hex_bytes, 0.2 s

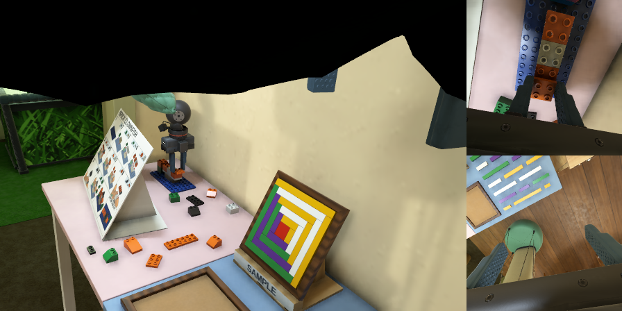R 94 54 249, 0 100 0, 35 0 -94, 110. L -164 601 1326, 0 100 0, 82 0 58, 31. Base. Camera 672, 2 38 93, 100 -6 0

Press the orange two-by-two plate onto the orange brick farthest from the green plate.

800800800800800800000808805818800800800CF2800800800
